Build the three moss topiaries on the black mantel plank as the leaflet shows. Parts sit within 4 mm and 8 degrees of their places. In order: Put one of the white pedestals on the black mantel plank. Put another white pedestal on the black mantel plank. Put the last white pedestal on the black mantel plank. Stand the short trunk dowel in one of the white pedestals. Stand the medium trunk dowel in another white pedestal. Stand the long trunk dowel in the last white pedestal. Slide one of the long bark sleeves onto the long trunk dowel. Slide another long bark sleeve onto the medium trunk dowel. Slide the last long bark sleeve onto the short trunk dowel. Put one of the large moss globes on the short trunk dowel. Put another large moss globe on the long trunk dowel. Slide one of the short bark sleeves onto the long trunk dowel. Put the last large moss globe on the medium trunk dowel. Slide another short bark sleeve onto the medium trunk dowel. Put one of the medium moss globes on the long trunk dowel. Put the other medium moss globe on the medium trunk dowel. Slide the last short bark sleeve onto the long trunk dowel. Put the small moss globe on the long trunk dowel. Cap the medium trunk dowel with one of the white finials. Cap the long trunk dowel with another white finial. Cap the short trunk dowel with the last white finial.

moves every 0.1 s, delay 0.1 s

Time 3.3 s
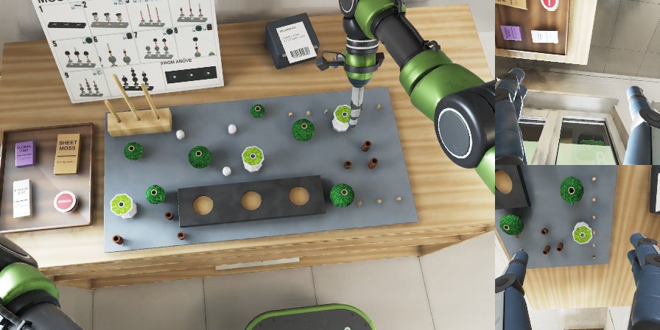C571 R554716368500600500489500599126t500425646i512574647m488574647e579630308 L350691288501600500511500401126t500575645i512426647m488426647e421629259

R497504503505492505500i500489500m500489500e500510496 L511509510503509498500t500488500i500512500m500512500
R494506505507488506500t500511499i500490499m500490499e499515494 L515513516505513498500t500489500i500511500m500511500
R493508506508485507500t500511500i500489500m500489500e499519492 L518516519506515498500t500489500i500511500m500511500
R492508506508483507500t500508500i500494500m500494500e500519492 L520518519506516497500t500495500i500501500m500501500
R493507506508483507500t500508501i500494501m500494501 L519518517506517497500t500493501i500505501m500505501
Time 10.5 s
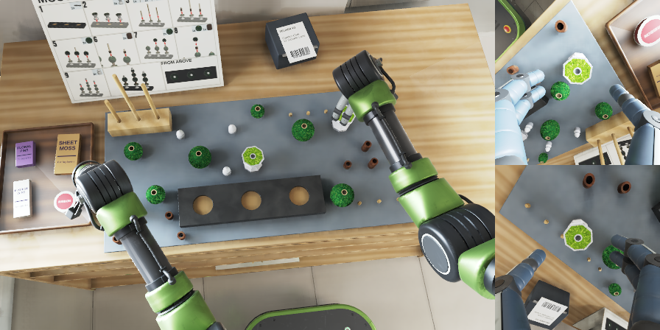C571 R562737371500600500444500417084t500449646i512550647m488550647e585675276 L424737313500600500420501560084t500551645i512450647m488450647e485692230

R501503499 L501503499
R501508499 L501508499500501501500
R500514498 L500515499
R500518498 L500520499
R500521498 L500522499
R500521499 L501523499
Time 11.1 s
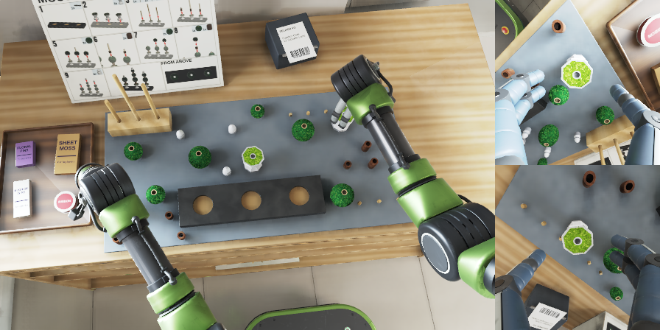C571 R561742371500600500444500417084t500449646i512550647m488550647e584674277 L423743313500600499420500560084t500551645i512450647m488450647e485692230

R500520500 L501520499
R500517500 L501517498
R500513500 L500512498
R501509499 L500508498
hold
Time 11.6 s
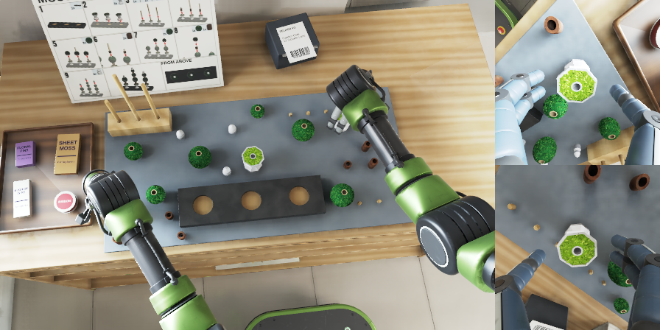C571 R561751371500600500444500417084t500449646i512550647m488550647e583672279 L423751312500600499420500560084t500551645i512450647m488450647e485692229

hold
hold
Rt500503500i500497500m500497500 L502499499t500496500i500504500m500504500
R501500499i500496500m500496500 L503499499t500495500
Rt500504500 Lt500495500i500504500m500504500
Rt500504500i500496500m500496500 Lt500495500i500505500m500505500
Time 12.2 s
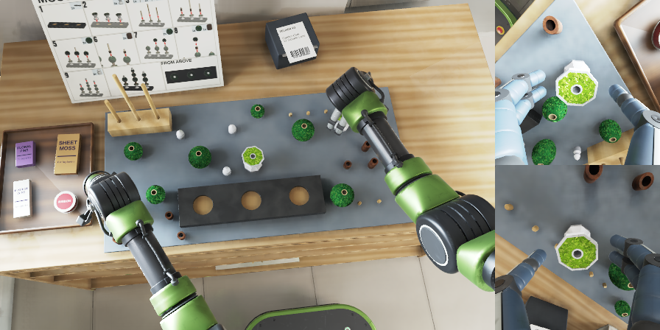C571 R561752371500600500444500417080t500451646i512548647m488548647e583672279 L423752312500600500420500560079t500549645i512452647m488452647e485692229

Ri500496500m500496500 Lt500495500i500505500m500505500
Rt500504500i500496500m500496500 Lt500495500i500505500m500505500
Rt500504500i500496500m500496500 Lt500495500i500505500m500505500
Rt500504500i500496500m500496500 Lt500495500i500505500m500505500
Rt500504500i500495500m500495500 Lt500495500i500505500m500505500
Rt500504500i500495500m500495500 Lt500495500i500505500m500505500
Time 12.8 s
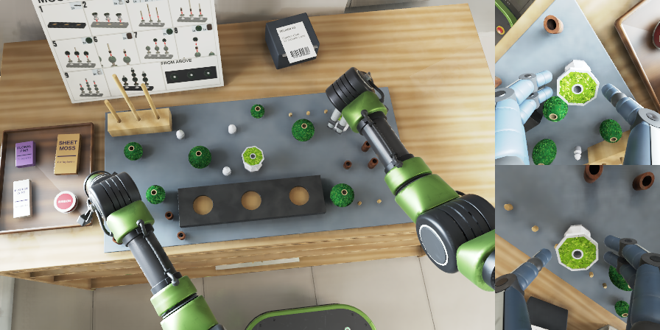C571 R561752371500600500444500417066t500458646i512541647m488541647e583672279 L424752312500600500420500560060t500539645i512461647m488461647e485692229

Rt500505500i500495500m500495500 Lt500495500i500505500m500505500
Rt500505500i500495500m500495500 Lt500495500i500505500m500505500
Rt500505500i500495500m500495500 Lt500499500i500505500m500505500
Rt500505500i500495500m500495500 Lt500501500i500505500m500505500
Rt500506500i500494500m500494500 Lt500497500i500501500m500502500
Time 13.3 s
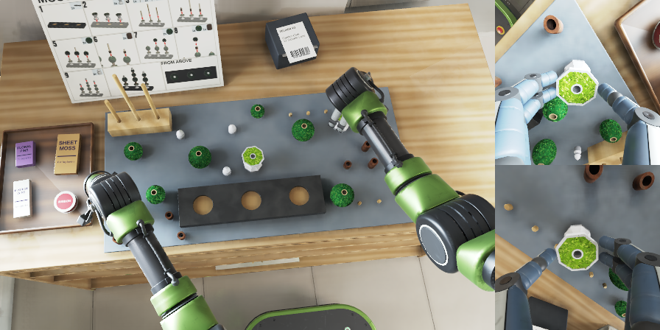C571 R561752371500600500444500417052t500464646i512534647m488534647e583672279 L424752312500600500420500560052t500536646i512467647m488467647e485692229

Rt500500499i500494499m500494499 Lt500492498i500503499m500503499
Rt500503499i500498499m500498499 L501499500t500487498i500506499m500506499
Rt500508498i500495499m500495499 Lt500487497i500508498m500508498
Rt500514497i500494498m500494498 Li500509498m500509498
Ri500492498m500492498
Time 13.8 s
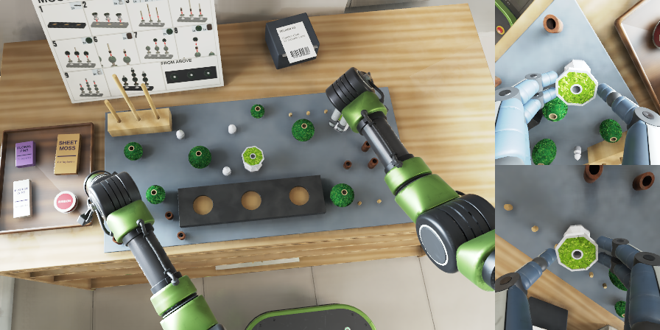C571 R561752371500600500444500417050t500465645i512532647m488532647e583672279 L424752313500600499420500560049t500533645i512467647m488467647e485692229

Ri500491498m500491498 L501499499t500489498
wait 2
R501491500 L501492498
R501482500 L501484498
R501472499 L501475498501501500500
R500466496 L503469498
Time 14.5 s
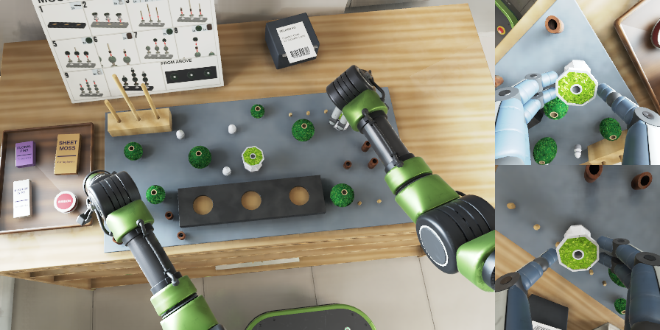C571 R561749371500600500444500417049t500466645i512532646m488533646e584672279 L424750312500600499420500560049t500533645i512467646m488467647e485692229

R495463489500499500500 L507466498500502500500
R489464480500497500500 L513467499500503500500
R482474467500495500500 L524472499500507500500
R475484456500493500500 L536477499500511500500
R471492449499492500500 L546485499500513500500
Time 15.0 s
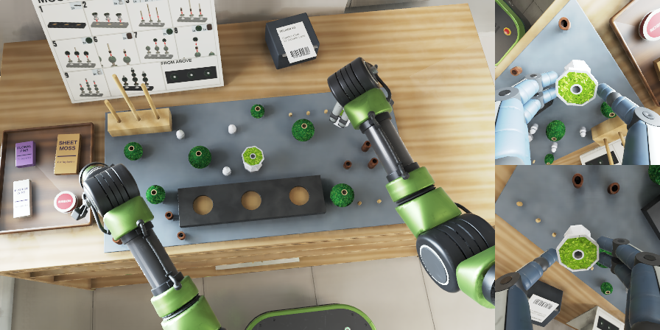C571 R556734363500600501447501415049t500466645i512532646m488533646e585680268 L429735312499600500424499565049t500533645i512467646m488467647e488693226

R470496447499492500500 L551491498500514500500
R469497447499492501500 L552495499500515500500
R469498447500492501500 L551498500500515499500
R470500448500492500500 L551502502500514499500
R471504450499493500500 L550507502500513499500
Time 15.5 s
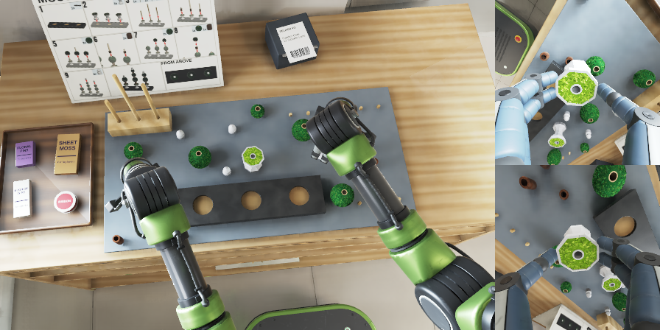C571 R543732342500600501458501409049t500466645i512532646m488533646e585686254 L450732312499600500439499579049t500533645i512467646m488467647e494694220

R475509455499493500500 L545510502500511500500
R480512462499494500500 L538512502500508499500
R487513472500496500500 L528511502500506499500
R491509482500497501500 L520508501
R496506490 L511505500
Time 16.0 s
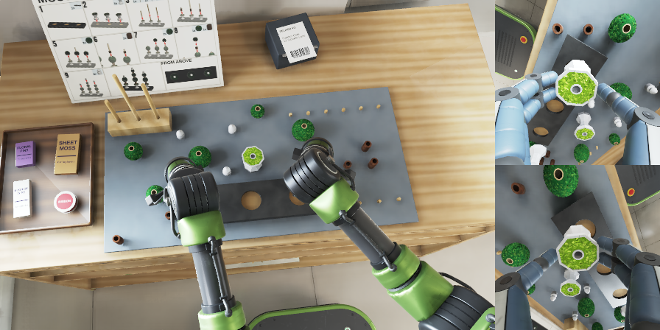C571 R532736323500600501467501406049t500466645i512532646m488533646e587690244 L469736314500600500453500588049t500533645i512467646m488467647e496694215

hold
hold
R500499499
hold
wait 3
R500499500
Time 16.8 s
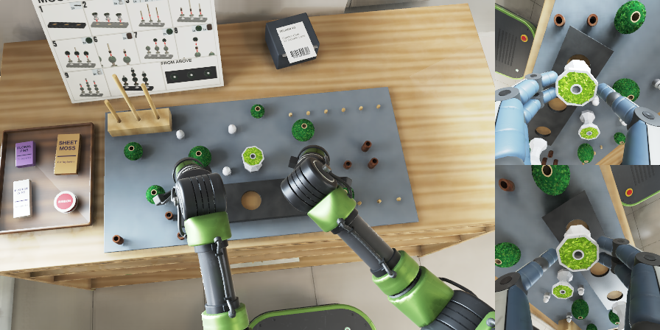C571 R531738320500600500468500405049t500466645i512532646m488533646e587690243 L471738314500600500454500589049t500533645i512467646m488467647e497694214

hold
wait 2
R501504499 L501504500
R502510498 L501509500
R502514498 L501513500
R501515499 L501514500
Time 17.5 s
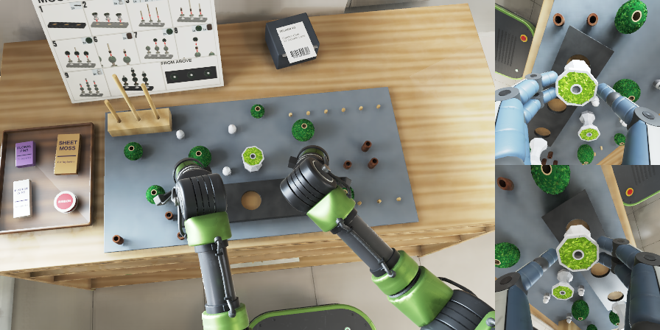C571 R531739320499600500468500405049t500466645i512532646m488533646e587690243 L471740314500600500454500589049t500533645i512467646m488467647e497694214

R500512500 L500512501
R501510500 L500509501
L500504501
R501502499
L501500499
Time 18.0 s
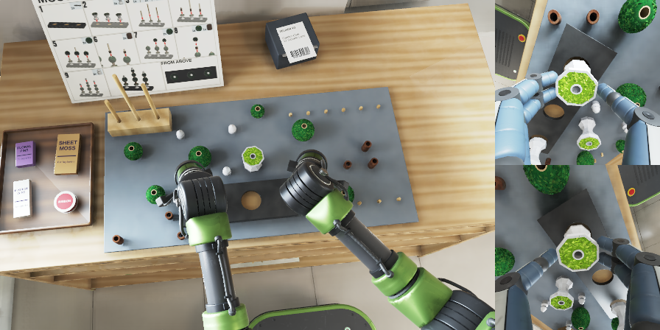C571 R531745320500600500468500405049t500466645i512532646m488533646e587690243 L471745315500600500454500589049t500533645i512467646m488467647e497694214

hold
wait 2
R501500499 L501500499
R501501499 L501501499
R501502499 L500502499
R501502499 L500502499
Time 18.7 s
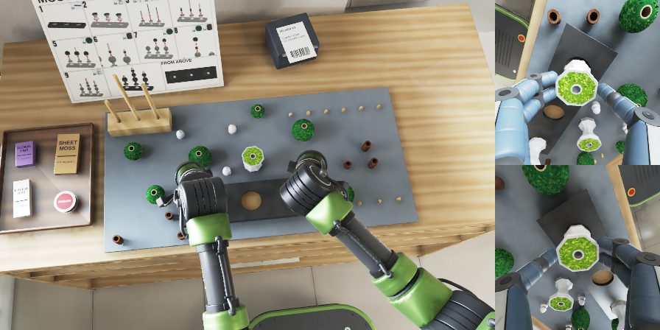C571 R531746320500600500468500405049t500466645i512532646m488533646e587690242 L471746315500600500454500589049t500533645i512467646m488467647e497694214

R501503499 L500502499
R501503499 L501502499
R501503499 L501502499
R501502499 L501503499
R501498499 L501499499
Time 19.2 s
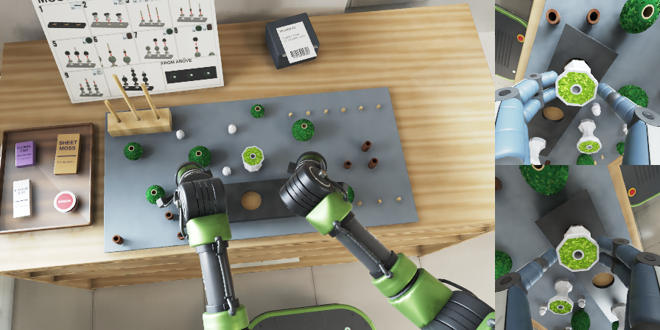C571 R531747320500600500468500405049t500466645i512532646m488533646e587690242 L471747315500600500454500589049t500533645i512467646m488467646e497694214

hold
hold
hold
hold
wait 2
L501499498
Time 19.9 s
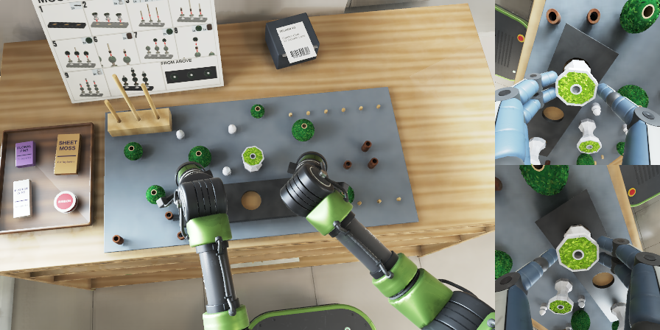C571 R531747320500600500468500405049t500466645i512532646m488533646e587690242 L471746315500600500454500589049t500533645i512467646m488467646e497694214

R500500500 L501500497
hold
R500500500 L500500499
R501500499 L500500500
R501501499 L500501500
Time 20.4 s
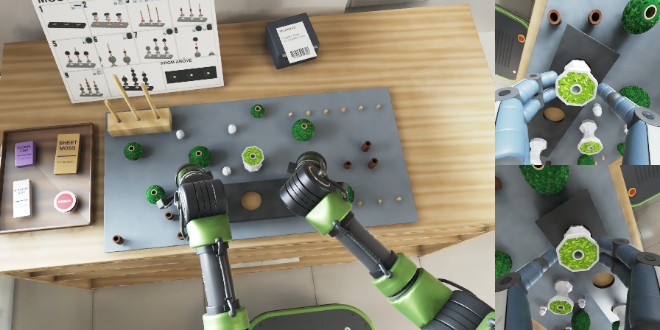C571 R531747320500600500468500405049t500466645i512532646m488533646e587690243 L471747314500600500454500589049t500533645i512467646m488467646e497694214

hold
R501501499 L501501499
hold
R501500499 L501501499
R501500499
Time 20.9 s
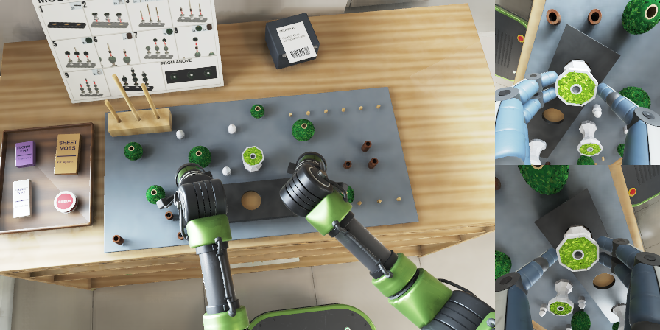C571 R531748320499600500468500405049t500466645i512532646m488533646e587690242 L471748314500600500454500589049t500533645i512467646m488467646e497694214

L501500499
R501500499 L501500499
hold
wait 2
R500500499 L500500499
hold
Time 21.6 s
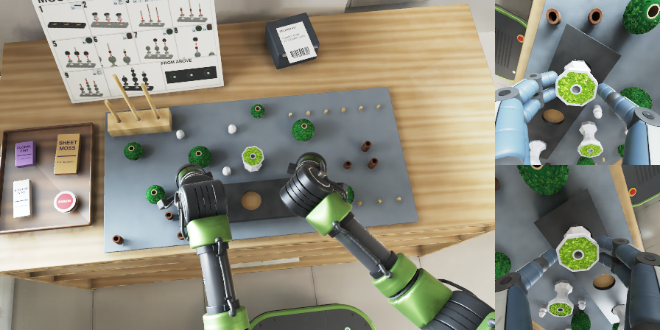C571 R531748320499600500468500405049t500466645i512532646m488533646e587690242 L471748314500600500454500589049t500533645i512467646m488467646e497694214

R500500499 L501501499
R501501499
L501501499
R501499499 L501499499
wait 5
Rt500507499i500494499m500493499 Lt500493499i500506499m500506499
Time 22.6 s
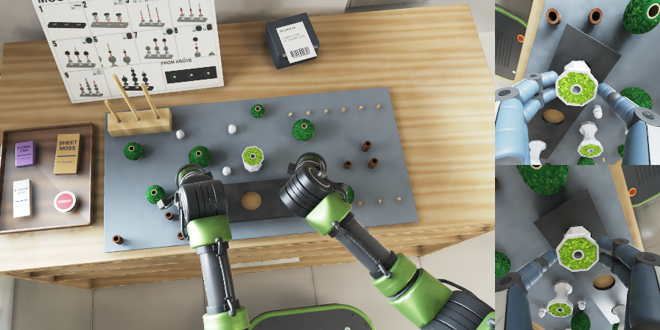C571 R531748320499600500468500405049t500466645i512532646m488533646e587690242 L471748314500600500454500589049t500533645i512467646m488467646e497694214

Rt500502500i500499500m500498500 Lt500498500i500501500m500502500
Rt500499500i500501500m500501500 Lt500501500i500499500m500499500
Rt500498500i500503500m500503500 Lt500502500i500497500m500497500
Rt500497500i500504500m500504500 Lt500503500i500496500m500496500
Rt500495500i500506500m500506500 Lt500505500i500494500m500494500
Rt500489500i500511500m500511500 Lt500513500i500489500m500490500
Ri500510500 Lt500510500i500491500m500491500
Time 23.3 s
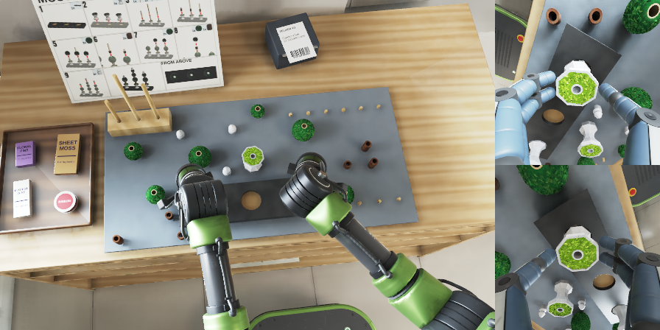C571 R531748320499600500468500405057t500463645i512536646m488536647e587690242 L471748314500600500454500589057t500537645i512463646m488463646e497694214

hold
hold
hold
hold
R500498499 L500497499
R500491499 L500491499
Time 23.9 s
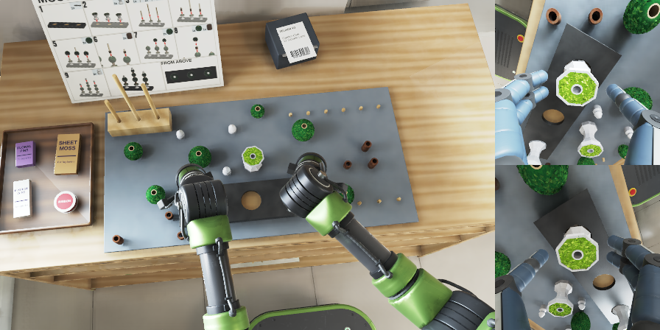C571 R531748320500600500468500405075t500453645i512546646m488546647e587690242 L471748314500600500454500589075t500547645i512455646m488454646e497694214

R501483500 L501483500
R502474500 L503474501
R505470502500502501500t500506500i500494500m500494500 L507470505500498500500
R512471507501505503500t500513500i500488500m500488500 L517474513500493500500
R522476513502508506500i500488500m500488500 L527482521500488500500
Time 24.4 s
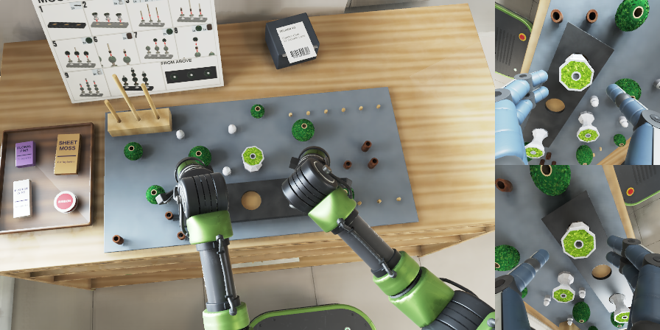C571 R532739321499600501467500406071t500455645i512544646m488543647e587690242 L472739316500600500452500588075t500547645i512455646m488454646e497694215

R531487519504511508500t500504500i500498500m500498500 L534491528500485501500
R536496522505513510500t500504500i500496500m500497500 L536496531500484500500
R537501523506514511500t500504500i500495500m500495500 L537499532500484500500
R537503522506514511500i500495500m500495500 L538500532500483500500
R537503521507514510500t500501500i500499500m500499500 L538500531500483500500
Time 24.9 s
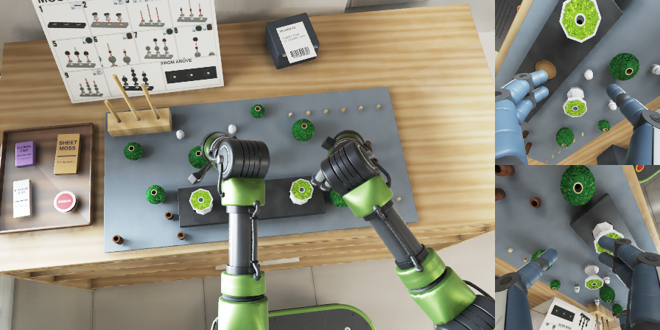C571 R547735332483598510448500414048t500467645i512532647m488533647e595692240 L489736331500600500431500572075t500547645i512455646m488454646e498692232

R537502521507515509500t500505499i500497499m500497499 L536502530500484500500
R537502522508515509500t500501500i500499500m500499500 L531509526500487500500
R538503522508515509500t500505499i500496499m500496499 L524517521500489500500
R538503522509514508500t500499501i500499501m500499501 L514524512
R536502521509514508500 L507526505501497500500
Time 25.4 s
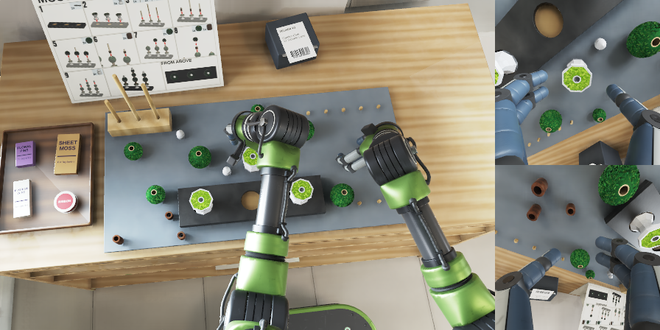C571 R562736342474593524432500427043t500470645i512530646m488530646e600693237 L501741342499600500418500557075t500547645i512455646m488454646e503688245

R532502518509512507500 L502525500
R526502516508511505500t500499500 L501521499
R519502512506508503500 L500516499
R512502508504506502500 L500511499
R506501503 L500505500
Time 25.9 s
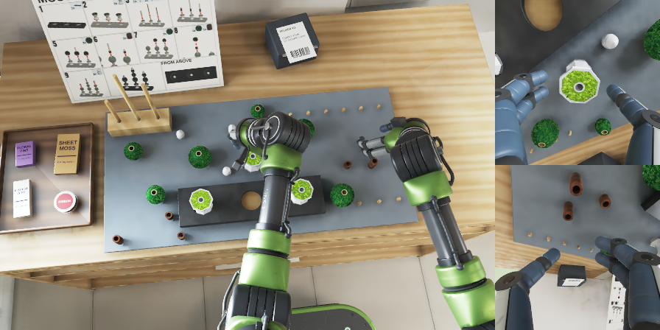C571 R575738350471587540420500440045t500469645i512530647m488530647e603694235 L503751342499600500417499556075t500547645i512455646m488454646e503687247

hold
R501499499
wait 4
R499499499 L499500499
hold
hold
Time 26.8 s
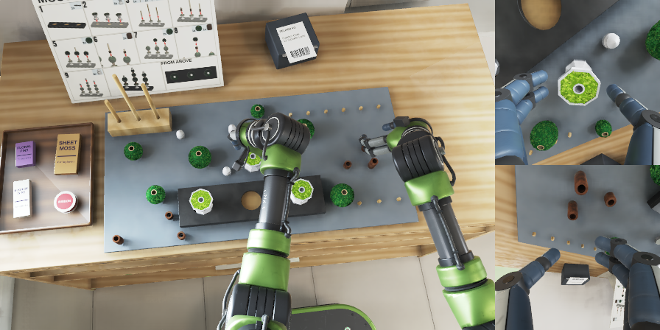C571 R576738351471587541419501441045t500469645i512530647m488530647e603694235 L502752343499600500417499556075t500547645i512455646m488454646e503687247

hold
L499499500t500495500i500505500m500505500
L498498500
Lt500495500i500505500m500505500
Lt500495500i500505500m500505500
Lt500495500i500505500m500505500
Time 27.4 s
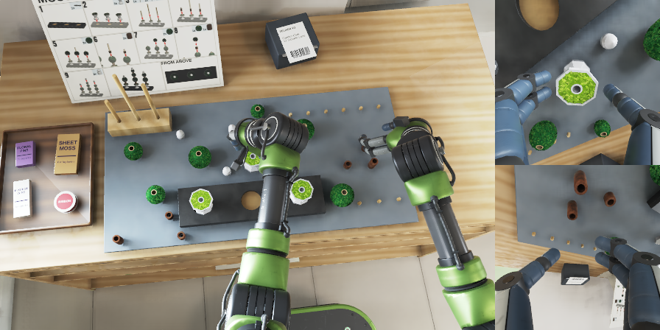C571 R576738351471587541419501441045t500469645i512530647m488530647e603694235 L502752343499600500417499556066t500542645i512459646m488459646e503687247

Lt500495500i500505500m500505500
Lt500495500i500505500m500505500
Lt500495500i500505500m500505500
Lt500495500i500505500m500505500
Lt500495500i500505500m500505500
Lt500499500i500501500m500501500
Lt500494499i500504499m500504499
Lt500490498i500507499m500507499
Lt500488497i500508498m500509498
Li500509499
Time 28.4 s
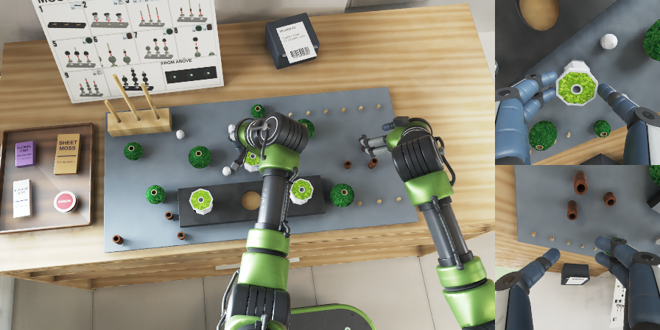C571 R576738351471587541419501441045t500469645i512530647m488530647e603694235 L502752343499600500417499556050t500534645i512467646m488467646e503687247

Lt500489498m500510499
hold
hold
L500493500
L500486500
L500477499
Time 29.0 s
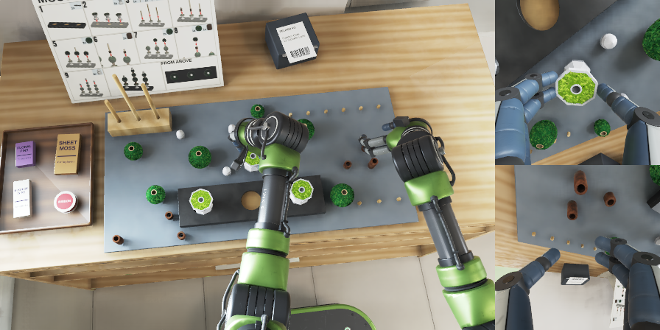C571 R576738351471587541419501441045t500469645i512530647m488530647e603694235 L502751343499600500417499556049t500533645i512467647m488467647e503687247

L500472496500499500500
L499473486500495500500
L498478475500492500500
L498486463499488500500
L498493457499486500500
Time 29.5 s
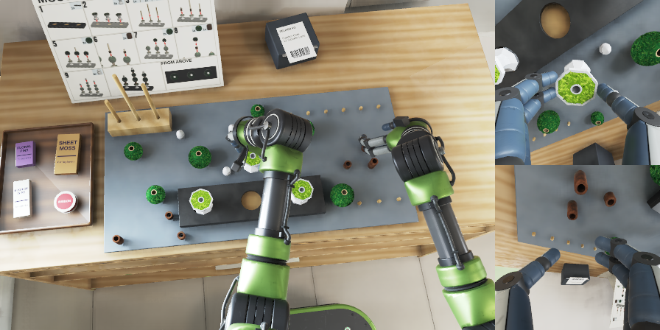C571 R576738351471587541419501441045t500469645i512530647m488530647e603694235 L501740337499600501414499551049t500533645i512467647m488467647e503688244

L499498454499485500500
L498501455500485500500
L499506465500489500500
L499511477499493500500
L500512489
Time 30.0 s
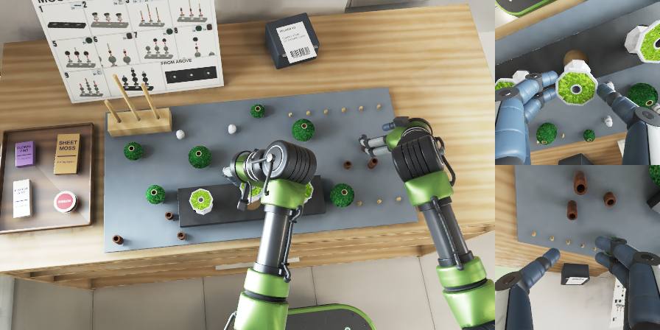C571 R576738350471587541419501441045t500469645i512530647m488530647e603694235 L501741318500600500405500531049t500533645i512467647m488467647e501693228

R500500500 L500510496
hold
hold
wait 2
L500500499
L500502499
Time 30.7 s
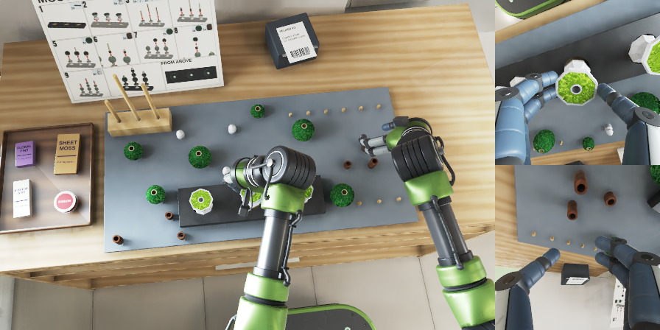C571 R576738351471587541419501441045t500469645i512530647m488530647e603694235 L501744317500600499405500530049t500533645i512467647m488467647e501693228

L500504499
L499505498
L499505498
L500504499
L501503499
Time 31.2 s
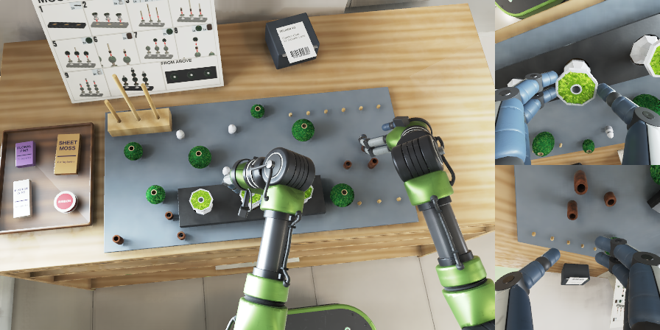C571 R576738351471587541419501441045t500469645i512530647m488530647e603694235 L501746317500600499405500530049t500533645i512467647m488467647e501693227

L501503499
L500503499
L500503499
hold
L500501499
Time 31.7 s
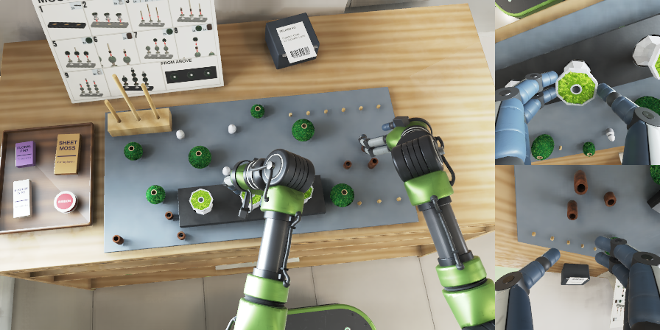C571 R576738351471587541419501441045t500469645i512530647m488530647e603694235 L501747317500600499405500530049t500533645i512467647m488467647e501693227

hold
L500501499
L500501500
hold
L500499499
hold
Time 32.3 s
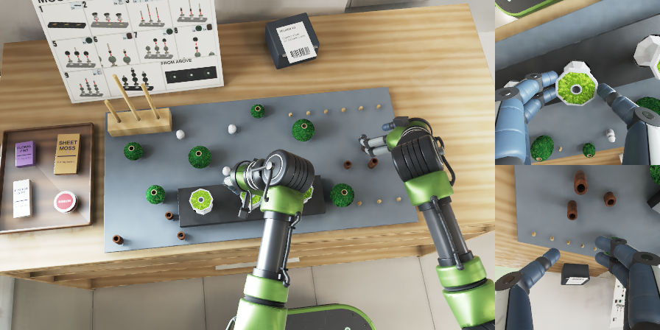C571 R576738351471587541419501441045t500469645i512530647m488530647e603694235 L501748317500600499405500530049t500533645i512467647m488467647e501693227

hold
hold
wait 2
Lt500491499i500508498m500508498
Lt500496499i500503499m500504499
Lt500501500i500499500m500499500
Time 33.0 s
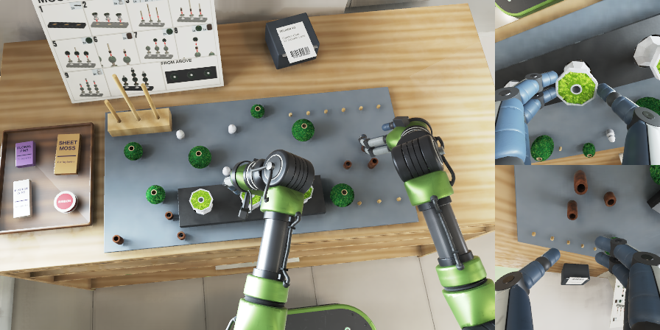C571 R576738351471587541419501441045t500469645i512530647m488530647e603694235 L501748317500600499405500530049t500534645i512467646m488467647e501693227

Lt500502500i500498500m500498500
Lt500503500i500497500m500497500
Lt500504500i500496500m500496500
Lt500510500i500490500m500490500
hold
Lt500507500i500493500
hold
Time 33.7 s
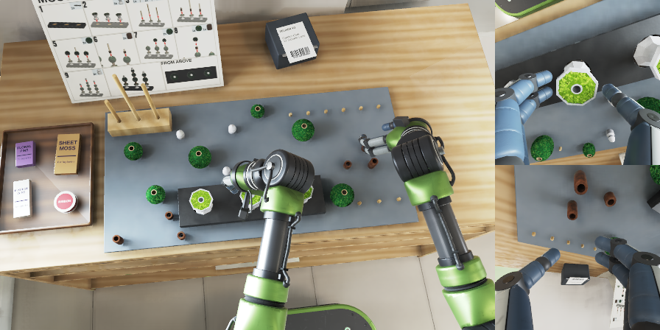C571 R576738351471587541419501441045t500469645i512530647m488530647e603694235 L501748317500600499405500530068t500543645i512458647m488458647e501693227

hold
L500493500
L500486500
L499475501
L496468501
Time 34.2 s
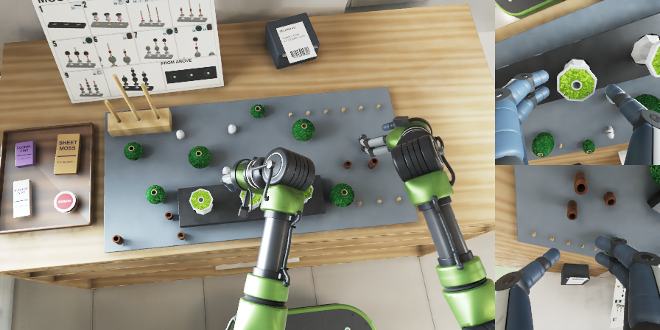C571 R576738351471587541419501441045t500469645i512530647m488530647e603694235 L501745317500600500405500530073t500546645i512455647m488455647e501693227

L486463508500501500500
L475463516500503500500
L465465523500504500500
L461467526500504500500
L459469528500504500500
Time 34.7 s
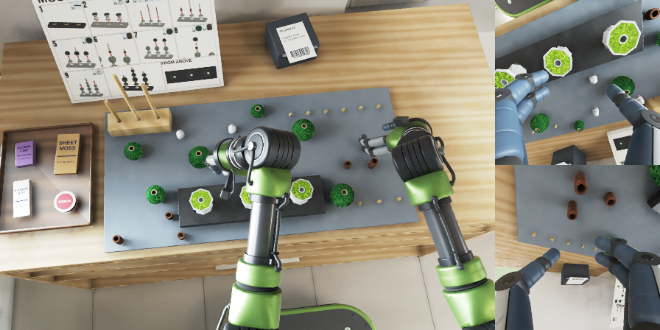C571 R576738351471587541419501441045t500469645i512530647m488530647e603694235 L489728325500600500406500534073t500546645i512455647m488455647e499691235

L458469528501505500500
L458470528501505500500
L457470527501505501500
L457470528500505501500
L457470528500505500500
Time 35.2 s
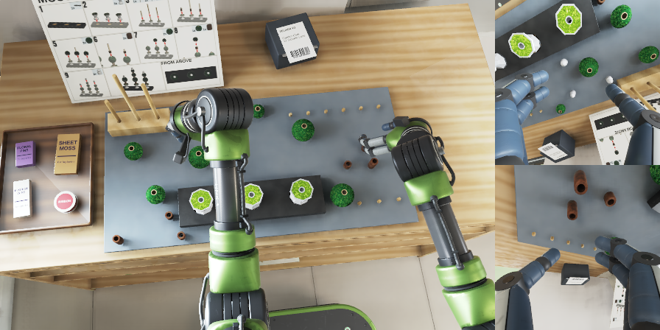C571 R576738351471587541419501441045t500469645i512530647m488530647e603694235 L472716337500600500409500541073t500546645i512455647m488455647e495687246

L457470528500505500500
L457470527501505500500
L457470527501505501500
L459469526501505501500
L462472524501504500500
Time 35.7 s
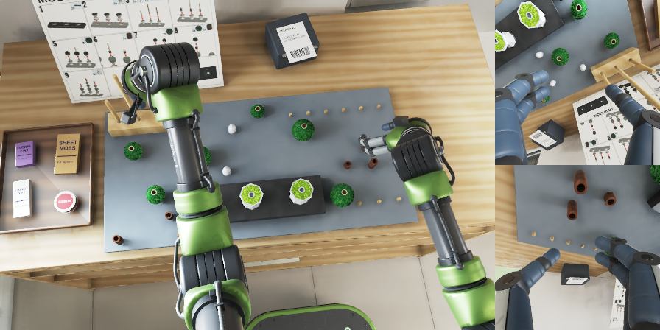C571 R576738351471587541419501441045t500469645i512530647m488530647e603694235 L452702350500600500412500548073t500546645i512455647m488455647e486679262

L467476521501503500500
L475482516501503500500
L483487511
L490492506
hold
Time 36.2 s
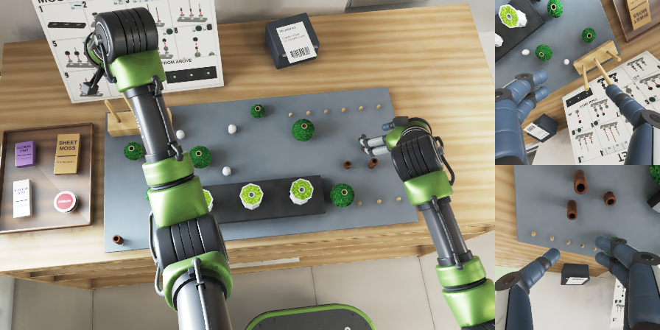C571 R575738351471587541419501441045t500469645i512530647m488530647e603694235 L439693359501600500415501552073t500546645i512455647m488455647e478669272

hold
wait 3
L502499498
hold
hold
hold
